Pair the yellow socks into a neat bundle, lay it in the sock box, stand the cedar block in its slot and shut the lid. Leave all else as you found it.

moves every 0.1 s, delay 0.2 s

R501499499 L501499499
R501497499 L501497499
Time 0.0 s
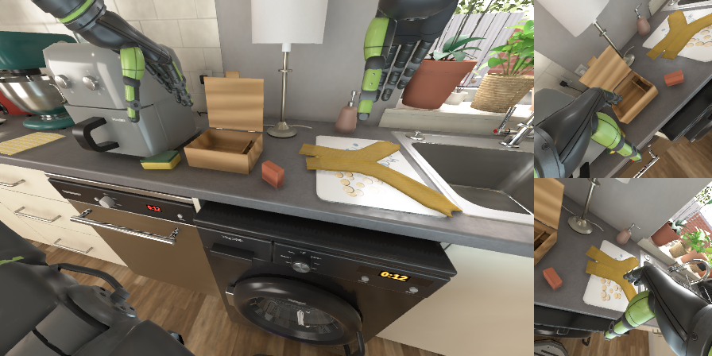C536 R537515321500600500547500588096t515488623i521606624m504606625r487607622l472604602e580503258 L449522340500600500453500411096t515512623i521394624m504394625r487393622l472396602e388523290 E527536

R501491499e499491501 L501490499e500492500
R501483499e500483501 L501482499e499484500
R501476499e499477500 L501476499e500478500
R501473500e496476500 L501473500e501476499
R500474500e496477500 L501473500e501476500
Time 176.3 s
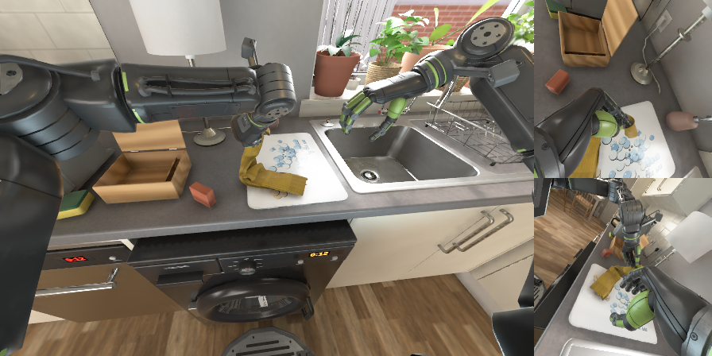C542 R554549346474597502404474506052t515513624i521580625m504581625r487581622l472583609e613547288 L492556368530553579590457495000t510450621i520460622m504446629r487453621l472451610e433518298 E494542

L501499503502503505500e516478488
hold
L498499499
L498499499500500500500
hold
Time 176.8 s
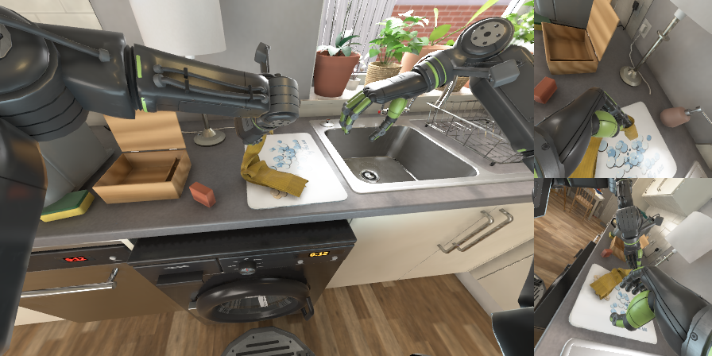C542 R554549346474596502404474506052t515513624i521580625m504581625r487581622l472583609e613547288 L493557372530553579594468486000t510450621i520460622m504446629r487453621l472451610e440508294 E494542

hold
L499499498
hold
hold
L508500485496499494500
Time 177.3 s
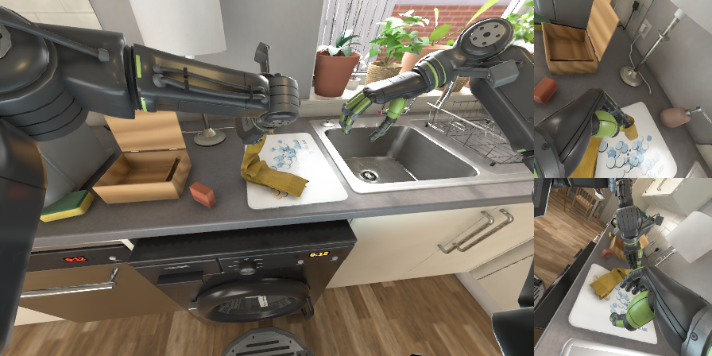C542 R554549346474596502404474506052t515513624i521580625m504581625r487581622l472583609e613547288 L493557371530553579594468486000t510450621i520460622m504446629r487453621l472451610e440508293 E494542

L517502470492498488500
L521502465490498486500
L520503467490498486500
L517506474490498487500e500502501
L514510482489498489500
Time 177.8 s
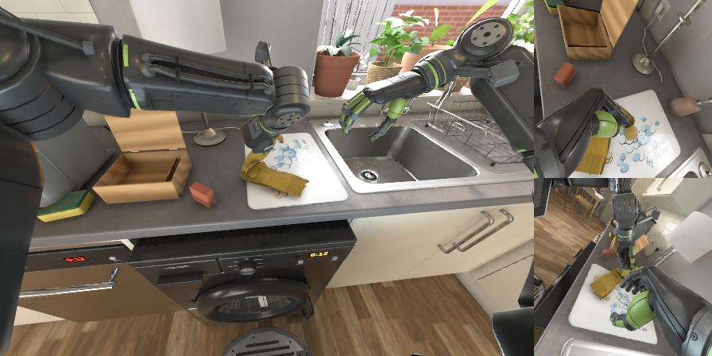C542 R554549346474596502404474506052t515513624i521580625m504581625r487581622l472583609e613547288 L501558360537556574587452493000t510450621i520460622m504446629r487453621l472451610e439508293 E494542

L512511486489498490500
L511512486490498490500
L511511485490498490500
L511511484490497491500
L509512487489497491500
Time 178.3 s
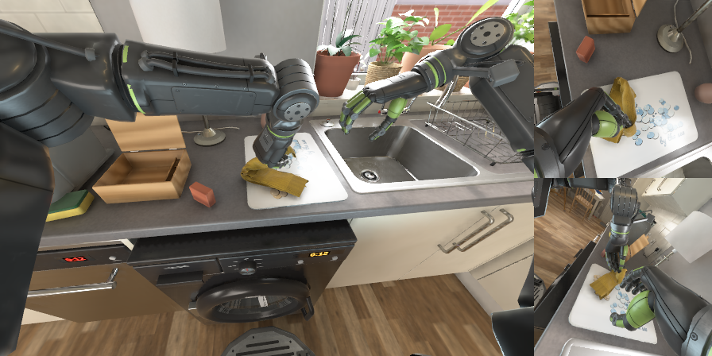C542 R554549346474596502404474506052t515513624i521580625m504581625r487581622l472583609e613547288 L509564350546561564576435508000t510450621i520460622m504446629r487453621l472451610e438511295 E494542

L507513490488496490500
L506513492487496490500
L508514494487496491500
L512519501488496492500e509517508
L516521509490495494500e517520509
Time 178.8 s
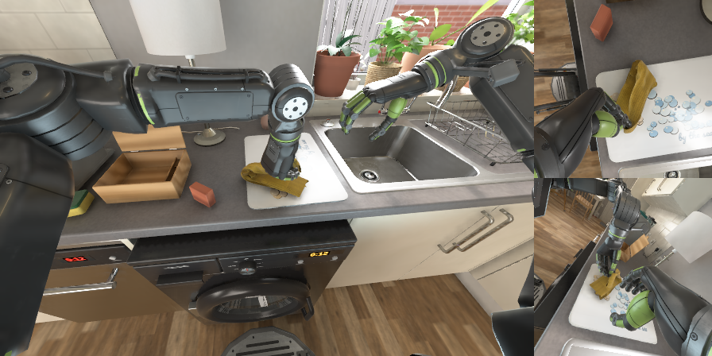C542 R554549346474597502404474506052t515513624i521580625m504581625r487581622l472583609e613547288 L514572344553566553563427528000t510450621i520460622m504446629r487453621l472451610e436518299 E494542

L516519514492495496500e520525510
L514514514494495497500e520525509
L507508508497496498500e512516505
hold
hold
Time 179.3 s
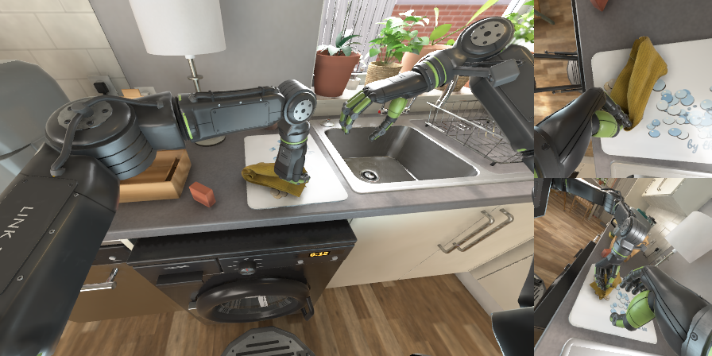C542 R554549346474596502404474506052t515513624i521580625m504581625r487581622l472583609e613547288 L522582350554570547553428545000t510450621i520460621m504446629r487453621l472451610e444529303 E494542

hold
hold
L499497498496496498500
L499495497492491496500
L499495496490490496500
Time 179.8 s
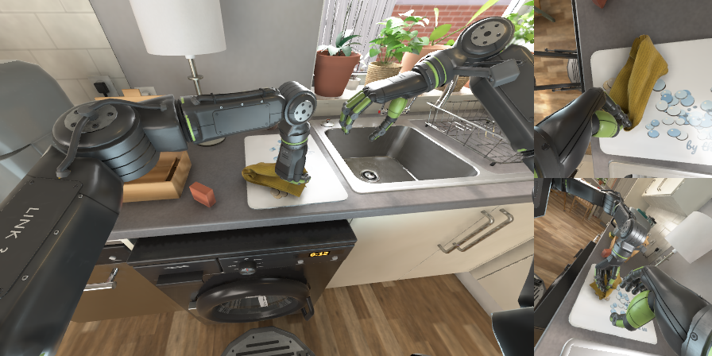C542 R554549346474596502404474506052t515513624i521580625m504581625r487581622l472583609e613547288 L522582350554570548552428546000t510450621i520460621m504446629r487453621l472451610e445531304 E494542

L499495495490490496500
L498495494491489496500
L498495495491489496500
L498494495490489495500
L499495495490489495500
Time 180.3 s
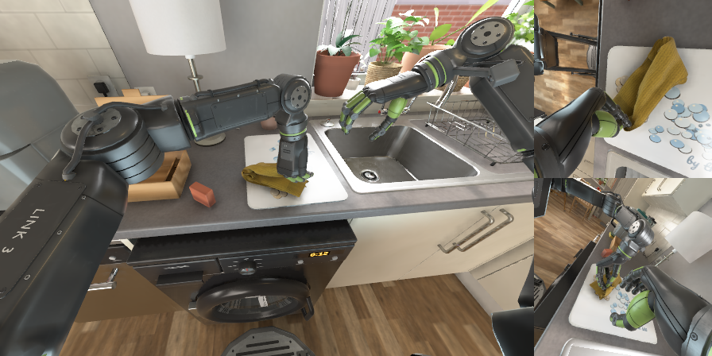C542 R554549346474596502404474506052t515513624i521580625m504581625r487581622l472583609e613547288 L521580348550574545536435567000t510450621i520461621m504446629r487453621l472451610e445532304 E494542

L498497494490488496500
L499498494490487496500
L499499494490486496500e499502501
L499499494490486496500
L498499494490487496500
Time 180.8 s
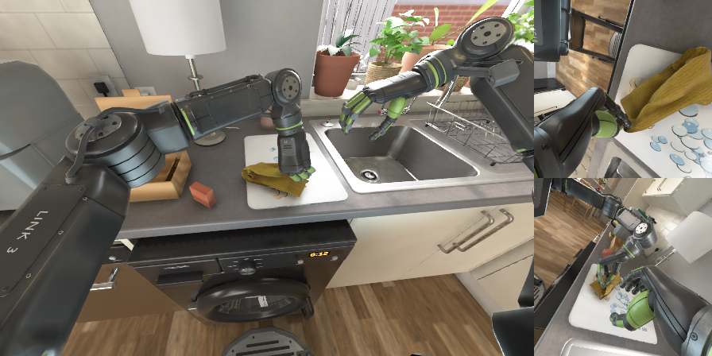C542 R554549346474596502404474506052t515513624i521580625m504581625r487581622l472583609e613547288 L521578346546578541513448584000t510450621i520461621m504446629r487453621l472451610e445535305 E494542

L498500493490486496500
L498500493490486496500
L498500493490487496500
L499501494491487496500
L499502495492487497500
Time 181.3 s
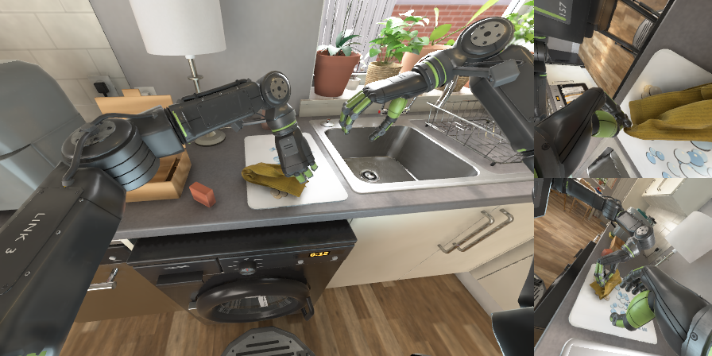C542 R554549346474596502404474506052t515513624i521580625m504581625r487581622l472583609e613547288 L521579342541583537487465593000t510450621i520461621m504446629r487453621l472451610e441537305 E494542

L499503495492487497500e492503500
L499504495492487497500
L499504495492488498500
L499504495492488498500
L499503496493488497500
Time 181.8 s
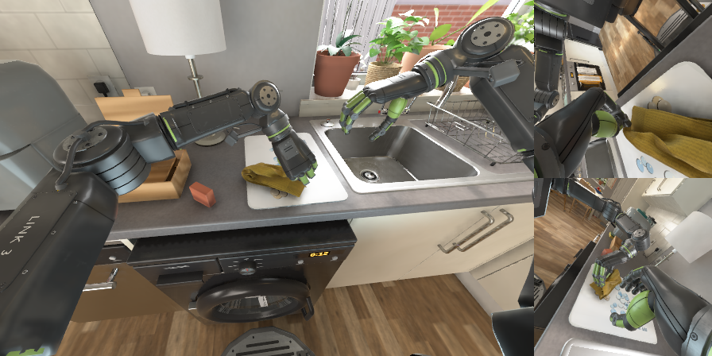C542 R554549346474596502404474506052t515513624i521580625m504581625r487581622l472583609e613547288 L520581340537587534463481591000t510450621i520461621m504446629r487453621l472451610e436540306 E494542

L499503496494488497500
L499502497496493499500
L499500498498498500500
hold
hold
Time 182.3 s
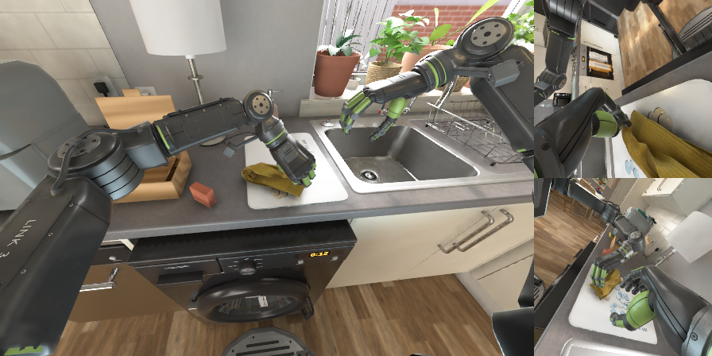C542 R554549346474597502404474506052t515513624i521580625m504581625r487581622l472583609e614547288 L520583339534589530447492584000t510450621i520461621m504446629r487453621l472451610e432543306 E494542

L503502495
L507505492t508478489i499508496m501513493l500499500
L506504493t507488494i500499500m500508496r500496501l499495500
L501499497t506500500i501493502m500505496r500495501l499494500
L498495498t504523503i501475504m500491498r500486500l500483500
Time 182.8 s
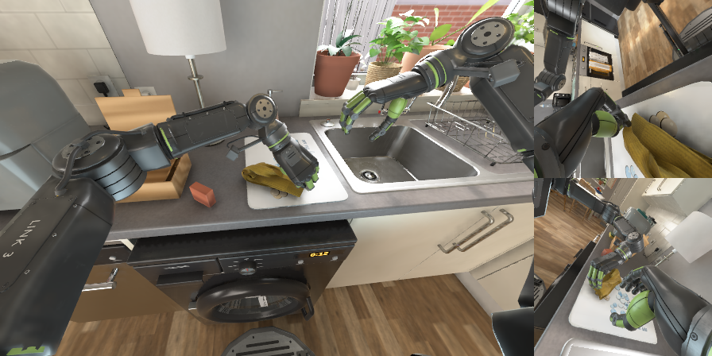C542 R554549346474597502404474506052t515513624i521580625m504581625r487581622l472583609e614547288 L522585337534589530447492584000t510449621i520460622m504445629r487452621l472451610e433544306 E494542

L498491498500499499500t506514504i502480506m501496499r500494500l500494500
L498486497498495499500t506528504i501467505m500489498r501490500l501491500e497489498
L497481497496491499500t509539505i500460504m500490498r501489500l501489500e496487498
L497479498494490499500t511543505i499461502m500489499
L496480498494489499500t504512501i500492500m500497500r500495500l500495499
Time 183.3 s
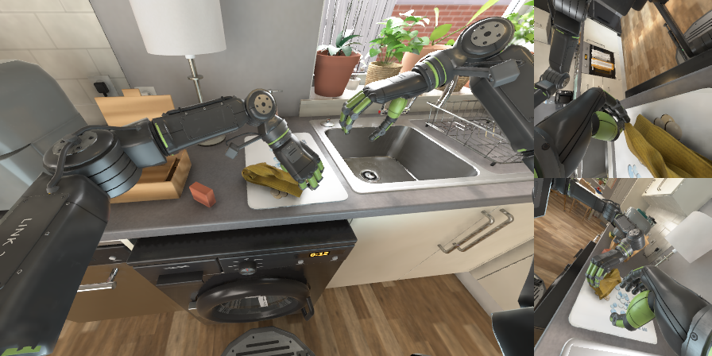C542 R554549346474597502404474506052t515513624i521580625m504581625r487581622l472583609e614547288 L522581336533590530443494582006t510461621i521442624m504436626r488439622l472436610e432542305 E494542

L491482498494487499500t498504500i501497501m500489500r499487500l500488499
L485485498494486499500m500489500r499486500l501490500
L482486499494485498500t498502500i500498501
L482486499495484498500l500496500e479489492
L481486500495484499500t499500500e479487490
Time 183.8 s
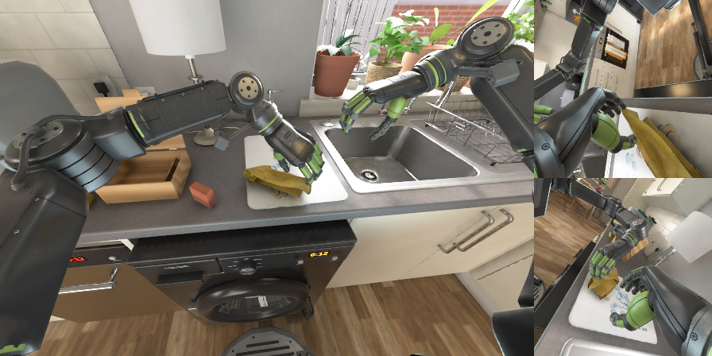C542 R554549346474596502404474506052t515513624i521580625m504581625r487581622l472583609e613547288 L517572336528592526425504566054t516488624i521418625m504420625r487420622l473418609e425537304 E494542

L481486500494485499500e480490490
L482486500494485498500e481491490
L482485499495484498500
L481485500495484499500
L481486500494485499500
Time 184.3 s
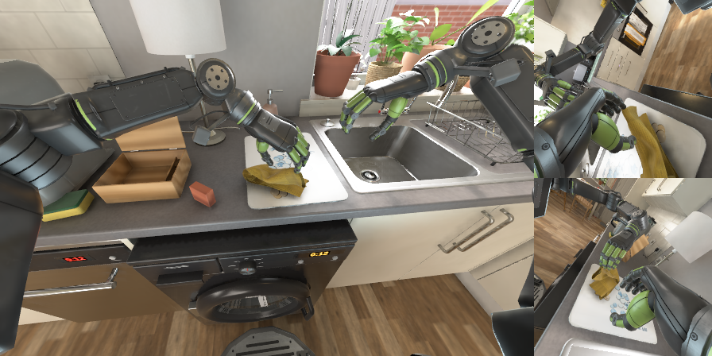C542 R554549346474596502404474506052t515513624i521580625m504581625r487581622l472583609e614547288 L508564336523594524409512541055t515489624i521418626m504418625r487417622l473416609e414531298 E494542

L481486499494485498500
L481485499495484498500
L481485499495484499500
L481485499495484499500t500506500i500494500m500494500r500494500l500495500e487484484
L478489500495484499500t500512500i500488500m500487500r500488500l500492498
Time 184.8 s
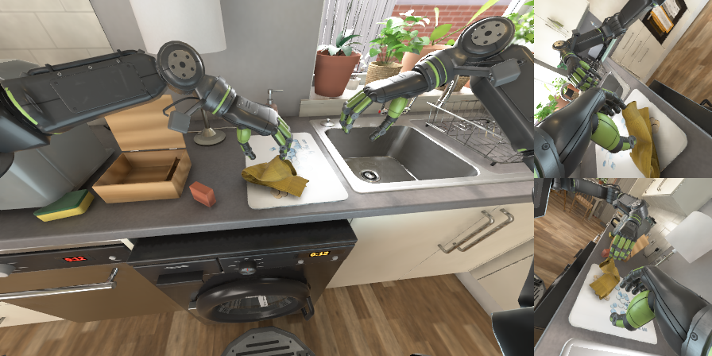C542 R554549346474596502404474506052t515513624i521580625m504581625r487581622l472583609e614547288 L498557336519596521402517511055t515489624i521418626m504418625r487417622l473416609e404525291 E494542

L475493501496484499500
L474497501496483500500l500495498
L474496501497483500500
L475496501497483500500e488489481
L475496501497483500500e489488481
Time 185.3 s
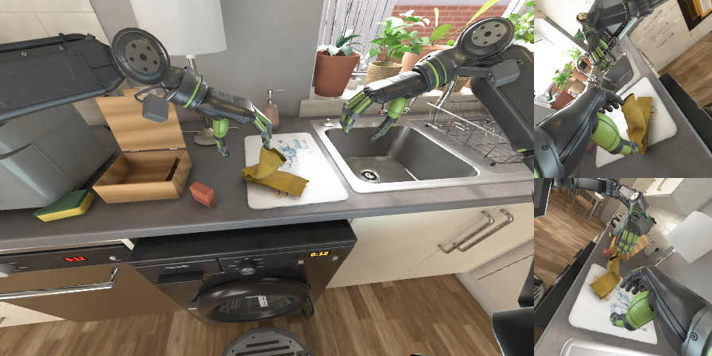C542 R554549346474596502404474506052t515513624i521580625m504581625r487581622l472583609e614547288 L485553337514597518404518479079t515500624i521406626m504406625r487406622l473408608e396520282 E494542

L474496501496483500500e490489481
L474495501496483500500
L475496501497483500500
L474495501497483500500
L474496501496483500500
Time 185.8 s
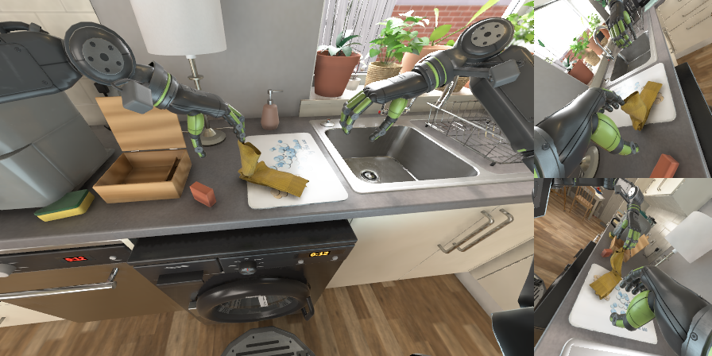C542 R554549346474596502404474506052t515513624i521580625m504581625r487581622l472583609e614547288 L472552338509598515416516448080t515501624i521406626m504406625r487406622l472406607e389514272 E494542

L474497502496483500500
L474497502497483500500e497492486
L474497501497483500500e498491485
L475496500497483500500
L477496500497484500500
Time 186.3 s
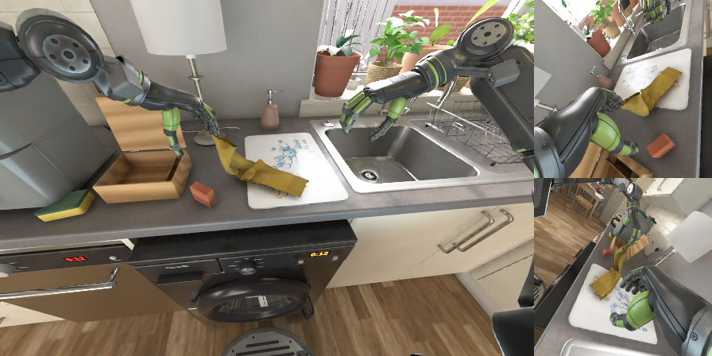C542 R554549346474597502404474506052t515513624i521580625m504581625r487581622l472583609e614547288 L458550340506599511437512423080t515501624i521406626m504406625r487406622l472406607e386511264 E494542

L485497500498490500500
hold
hold
hold
hold
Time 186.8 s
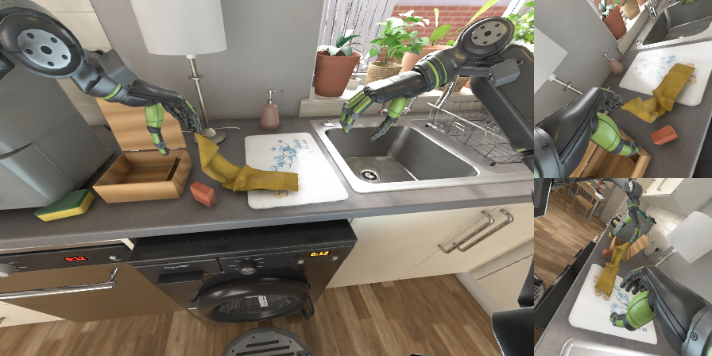C542 R554549346474597502404474506052t515513624i521580625m504581625r487581622l472583609e614547288 L450549340504600508452509412080t515501624i521406626m504406625r487406622l472406607e385508259 E494542

hold
hold
hold
hold
hold
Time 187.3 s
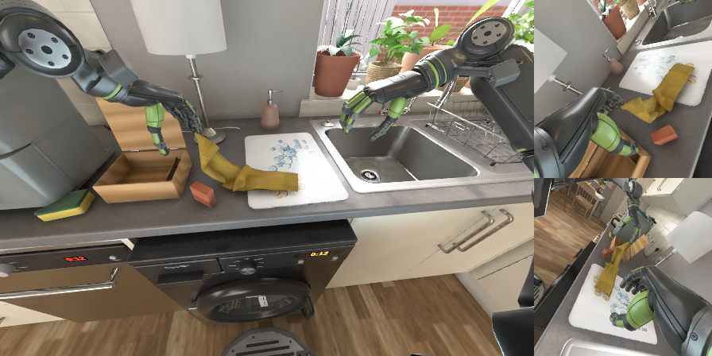C542 R554549346474597502404474506052t515513624i521580625m504581625r487581622l472583609e614547288 L450549340504600508452509413080t515501624i521406626m504406625r487406622l472406607e385508259 E494542

hold
hold
hold
L503500504502507500500t500492500i500505500m500507500r501507500l500507502
L507500509504514500500t500487500i500510500m500512500r501512500l500512502
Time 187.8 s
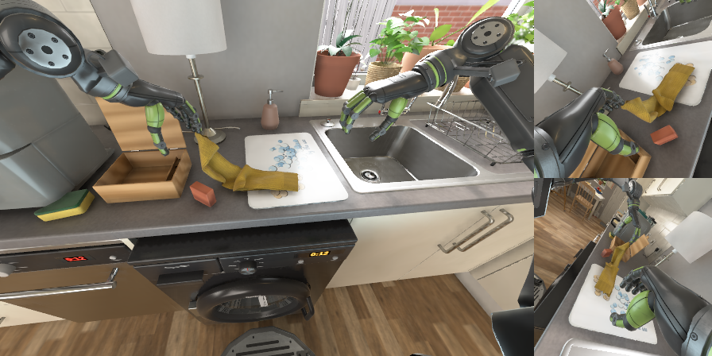C542 R554549346474597502404474506052t515513624i521580625m504581625r487581622l472583609e614547288 L450549340504600508452509413080t515501624i521406626m504406625r487406622l472406607e385508259 E494542

L509500512504517500500t500488500i500510500m500512500r500512500l500513501
L510499512504518500500t500489500i500510500m500512500r500512500l500508499
L510500510505518500500t500489500i500510500m500512500r500512500l500508499
L510500510505517500500t500490500i500511500m500512500r500512500l500509500e504510516
L510500510505517499500t500491500i500512500m500506500r500505500l500505500e505510517
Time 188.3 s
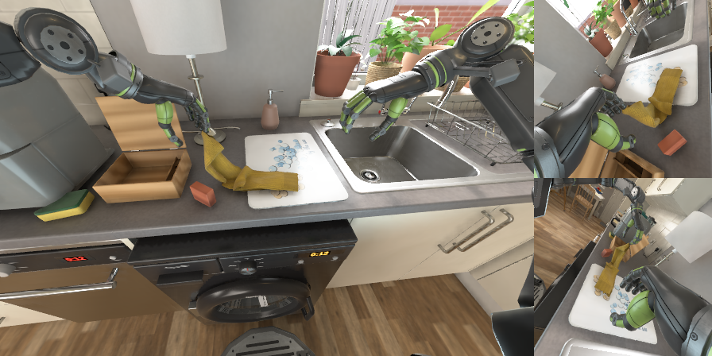C542 R554549346474597502404474506052t515513624i521580625m504581625r487581622l472583609e614547288 L455550346506599513430514429049t515485624i521420626m504422626r488422622l473422609e385513265 E494542

L510499510505517499500t500497500i500507500m500505500r500504500l500504500
L509500511505517500500t500497500i500504500
L509500511504517500500i500504499r500508500l500507500
L509499512504517500500t501492498i500507498m500503499r500507500l500507500
L510499511505517500500t500498500i500500499m500500499r500499500l500499500
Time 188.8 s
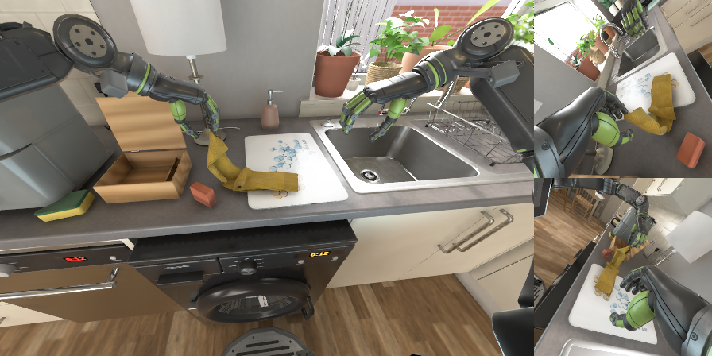C542 R554549346474597502404474506052t515513624i521580625m504581625r487581622l472583609e614547288 L461550352512598518412519456028t515475624i521432626m504433626r488432622l473431609e388520275 E494542

L511500509506517500500i500497500m500499500
L511501507506516501500e514507515
L510501506507515502500t500501500l500498500e514505514
L510501505507515502500e514506514
L510501506506516501500e516507515
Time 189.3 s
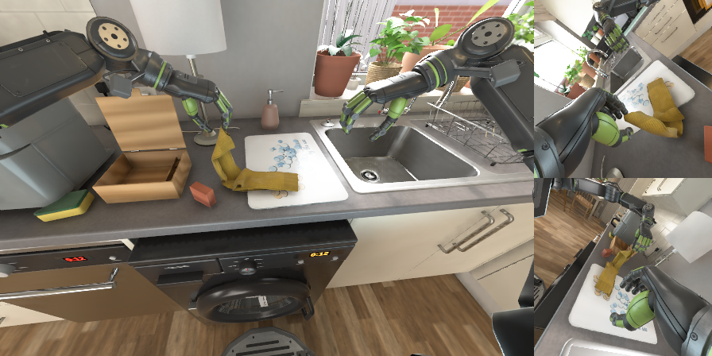C542 R554549346474597502404474506052t515513624i521580625m504581625r487581622l472583609e614547288 L467550358517596523403520488025t515473624i521433625m504433625r488433622l473431609e395526285 E494542

L509501506506516501500
L509502506506515502500
L510502506507515502500
L510501506507515501500
L510501506506516501500
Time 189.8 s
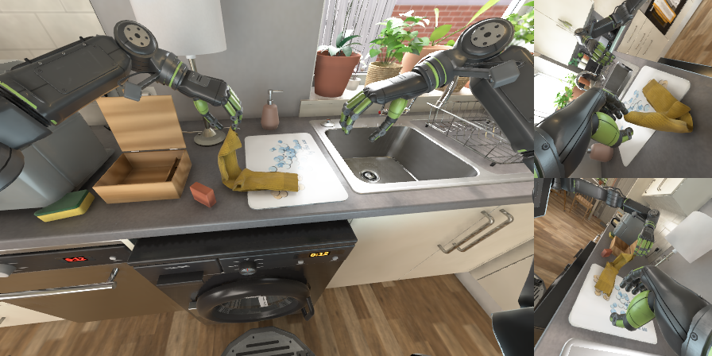C542 R554549346474597502404474506052t515513624i521580625m504581625r487581622l472583609e614547288 L473552362522593529403517518025t515473624i521433625m504433625r488433622l473430609e403529292 E494542

L509501506506516502500
L510501506507515502500
L510501506507515502500
L509501506506514502500
L505500503504509501500
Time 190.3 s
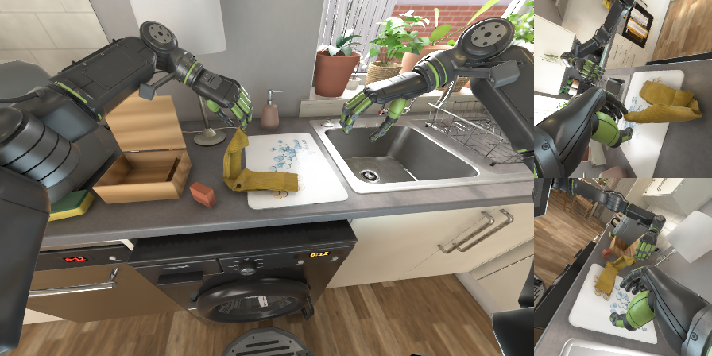C542 R554549346474597502404474506052t515513624i521580625m504581625r487581622l472583609e614547288 L479553366529590533413511548025t515473624i521433625m504433625r488433622l473430609e416531299 E494542

hold
hold
hold
hold
hold
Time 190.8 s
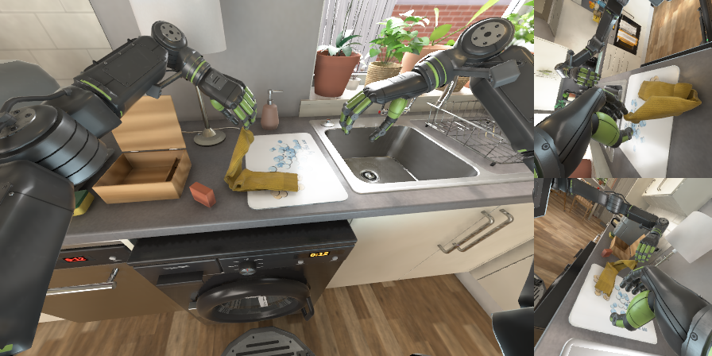C542 R554549346474597502404474506052t515513624i521580625m504581625r487581622l472583609e614547288 L481553368531589533418507557025t515473624i521433625m504433625r488433622l473430609e424532302 E494542

hold
hold
hold
hold
hold
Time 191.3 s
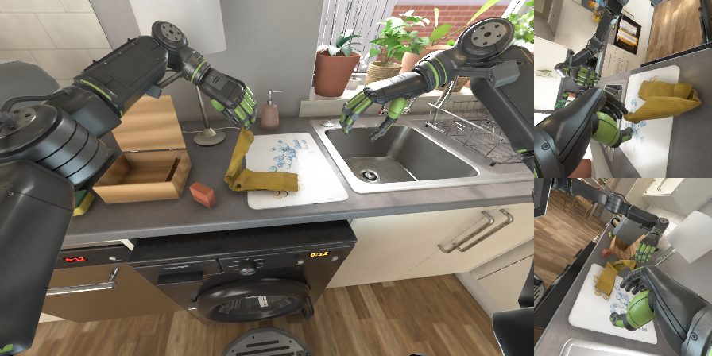C542 R554549346474596502404474506052t515513624i521580625m504581625r487581622l472583609e614547288 L481553368531589533418507557025t515473624i521433625m504433625r488433622l473430609e424531302 E494542

L501499498
L507502493499500499500
L513505487e490502497
L514506484499499499500e486501496
L514505483499499499500e488502497
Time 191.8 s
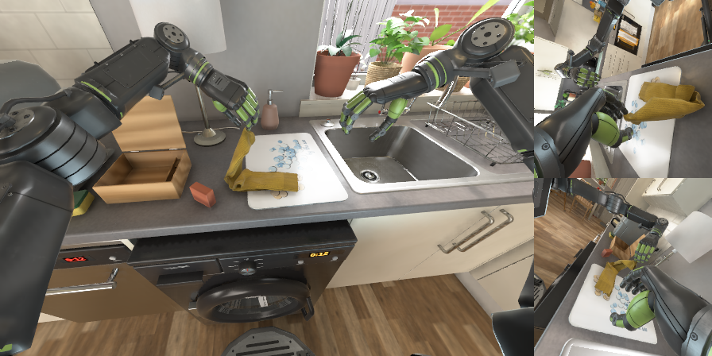C542 R554549346474596502404474506052t515513624i521580625m504581625r487581622l472583609e614547288 L483554366532589533418508557025t515473624i521433625m504433625r488433622l473430609e424532302 E494542

L514506484498499498500e491504498
L514508485
L513511484499499499500
L512512483499499499500
L511513482499499498500
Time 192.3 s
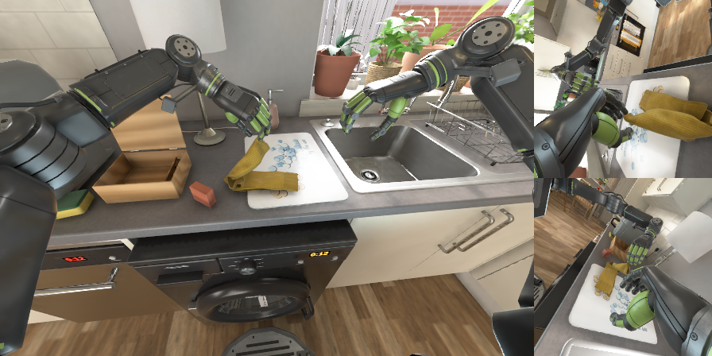C542 R554549346474596502404474506052t515513624i521580625m504581625r487581622l472583609e614547288 L491557359533589531417511556025t515473624i521433625m504433625r488433622l473430609e417533300 E494542

L511514482499499498500
L511514482499499499500
L511514483499499499500
L509511486e496502499
L507509489
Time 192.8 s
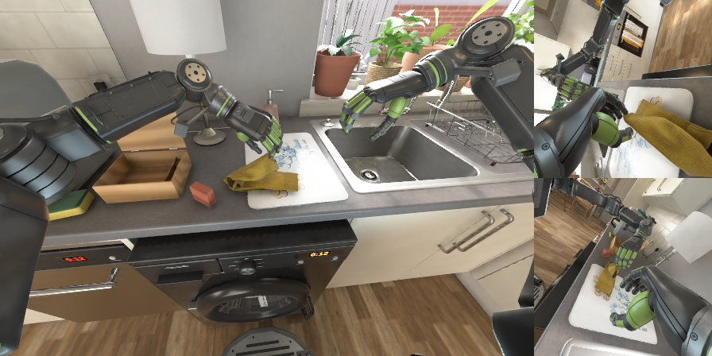C542 R554549346474596502404474506052t515513624i521580625m504581625r487581622l472583609e614547288 L498566349533589530416513553025t515473624i521433625m504433625r488433622l473430609e412537299 E494542

L506507491
L506507492
L503504494
hold
L499499499
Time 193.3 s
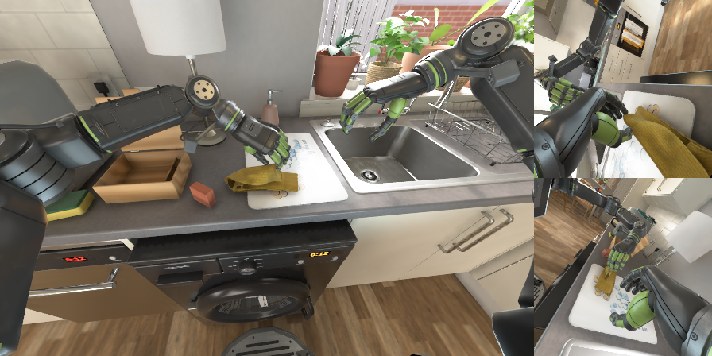C542 R554549346474597502404474506052t515513624i521580625m504581625r487581622l472583609e614547288 L502571345534589530416514553025t515473624i521433625m504433625r488433622l473430609e410538298 E494542

hold
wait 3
L504498496
L509498494
L512498493
L511498495
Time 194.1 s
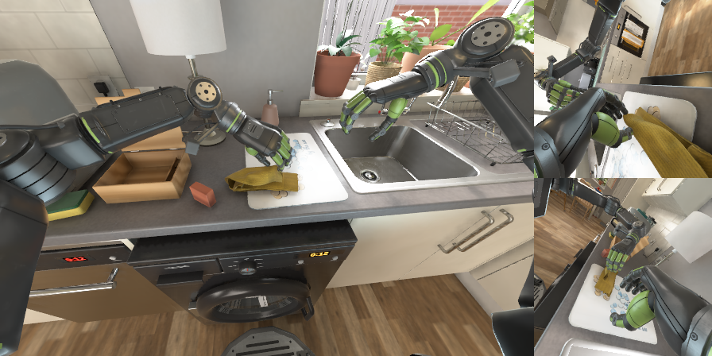C542 R554549346474597502404474506052t515513624i521580625m504581625r487581622l472583609e614547288 L504571344534589530416514553025t515473624i521433625m504433625r488433622l473430609e410538299 E494542

L509501503
L507504511
L506506515e516504507
L505505515e515504506
L505506514e515505506
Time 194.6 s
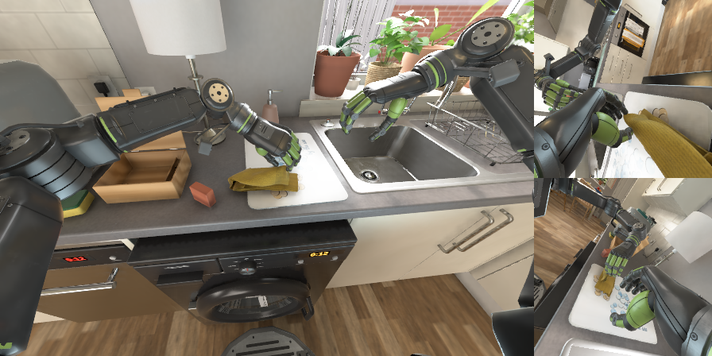C542 R554549346474597502404474506052t515513624i521580625m504581625r487581622l472583609e614547288 L509572346534589530416514553025t515473624i521433625m504433625r488433622l473430609e415539301 E494542

L504507513e515506506
L503508513e515507506
L503509512e514507505
L503509510
L502509508
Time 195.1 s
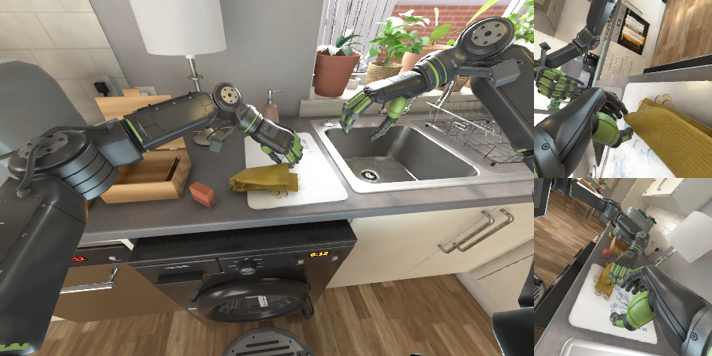C542 R554549346474597502404474506052t515513624i521580625m504581625r487581622l472583609e614547288 L512577354534589530416514553025t515473624i521433625m504433625r488433622l473430609e422541304 E494542

L502508508
L501507508
L501504504
hold
hold
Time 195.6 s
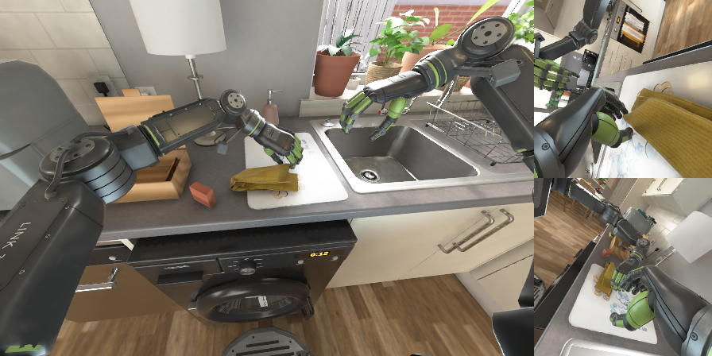C542 R554549346474597502404474506052t515513624i521580625m504581625r487581622l472583609e614547288 L514582359534589530416514553025t515473624i521433625m504433625r488433622l473430609e428545305 E494542

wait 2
Ri500501500
Rt516508501i501511500m500505501r500501500
Rt541528494i502529495m500520502r500511500l499504499
Rt552550478i504547483m500545496r498532497l495515496
Rt535564461i505547475m500558481r496550485l492525489
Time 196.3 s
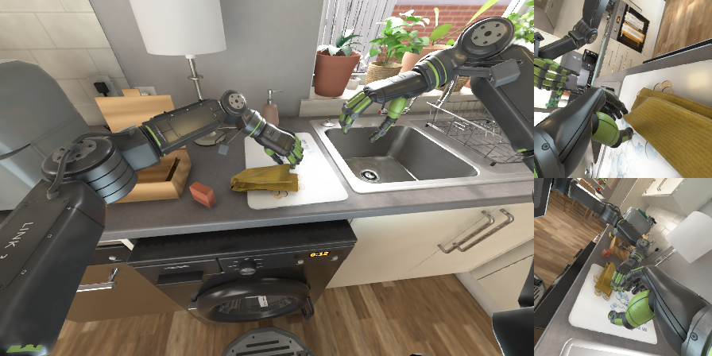C542 R554549346474596502404474506054t526518625i521588625m504584626r487582622l472583609e614547288 L514582359534589530416514553025t515473624i521433625m504433625r488433622l473430609e428545305 E494542

Rt495566455i503527482m500547476r496544480l491529482
Rt484543469i501510491r498523485l493523481
Rt487518487i501506494m501509491r499510491
Rt494504498r499507493l498506494 L499499499
R498500497500501499500
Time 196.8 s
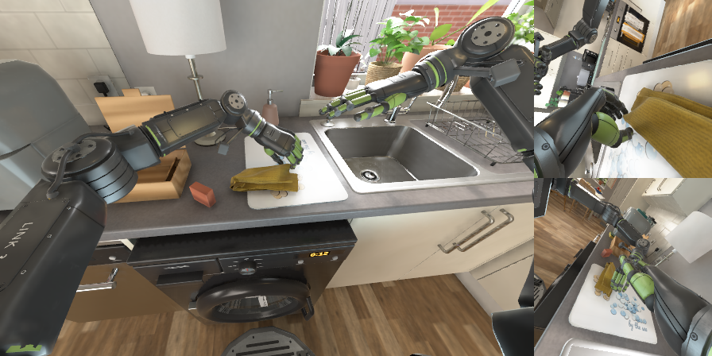C542 R554549346474597502404474506028t559603574i526639601m504652604r483639603l461619589e614547288 L514582359534589530416514553025t515473624i521433625m504433625r488433622l473430609e428545305 E494542

R496508488499507498500i500501498 L499498499498501502500
R493516478499513496500i500501498l500500499 L499497500497501503500
R493519472499515495500l500501498 L500496499497500504500
R492520471499515495500i500501498l500499500 L500496499497500504500
R491521472498515495500i500502497l500499501 L499496500497500504500
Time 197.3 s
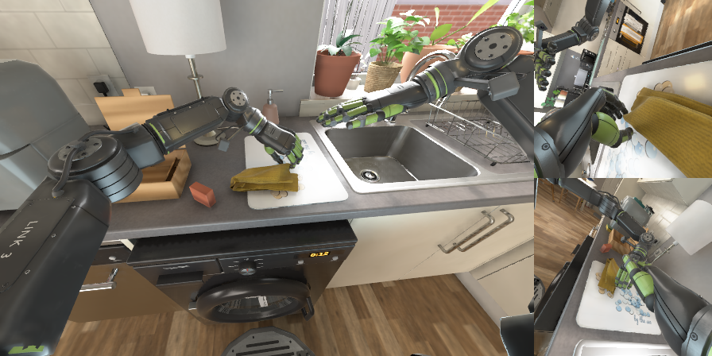C542 R552554340479598504404478519029t555604574i527642599m505653602r482645597l460623585e618548282 L514581359531591527416513553025t515473624i521433625m504433625r488433622l473430609e431544305 E494542

R491521473498516495500i500502497 L499497501496500504500
R492520474498516495500 L499497501496500504500
R492520474498515495500 L500497500497500503500
R486518480498514495500 L500497499498500503500
R479516487497514496500 L500498499497500504500
